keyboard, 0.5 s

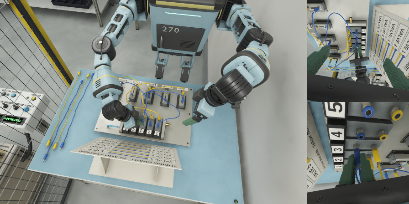R -55 820 370, 53 84 12, -21 -1 98, 11. L 149 566 306, -35 93 14, -40 -1 -92, 110. Base. Camera 911, 1 86 51, 100 -1 0

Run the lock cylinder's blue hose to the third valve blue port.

R> f12 x11
